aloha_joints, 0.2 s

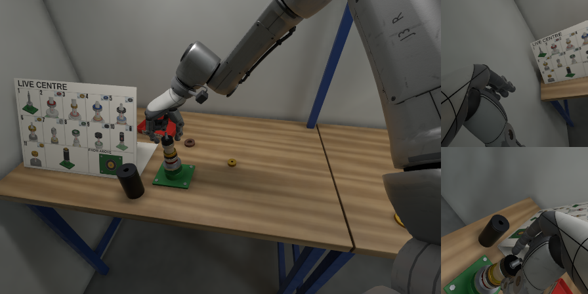R joints 123 41 -146 99 30 27 73, 634 -46 167, 1 0 -100, 18 98 0, 26, tips 14 22 134, 17 79 135, 7 47 80, -11 43 71. L joints 17 108 29 104 106 -94 26, 460 522 501, 0 0 -100, -100 0 0, 104, tips 9 10 133, 25 -112 135, 7 -113 135, -11 -113 131. Torso joints 710. Base. Head -20 41. Camera 133 -27 556, 70 -26 -66, -34 -94 0
[0.294, 1.887, 0.510, 1.812, 1.848, -1.637, 0.457, 1.00, 0.009, 0.010, 0.133, 0.025, -0.112, 0.135, 0.007, -0.113, 0.135, -0.011, -0.113, 0.131, 2.150, 0.722, -2.552, 1.731, 0.520, 0.471, 1.280, 0.25, 0.014, 0.022, 0.134, 0.017, 0.079, 0.135, 0.007, 0.047, 0.080, -0.011, 0.043, 0.071, 0.710, 0.000, 0.000, 0.000, -0.351, 0.724]

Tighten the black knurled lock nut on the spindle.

[0.294, 1.883, 0.510, 1.810, 1.845, -1.638, 0.455, 1.00, 0.009, 0.010, 0.133, 0.025, -0.112, 0.135, 0.007, -0.113, 0.135, -0.011, -0.113, 0.131, 2.019, 0.675, -2.450, 1.421, 0.200, 0.912, 1.197, 0.25, 0.013, 0.021, 0.134, 0.017, 0.080, 0.135, 0.007, 0.047, 0.080, -0.011, 0.043, 0.071, 0.711, 0.000, 0.000, 0.000, -0.351, 0.724]
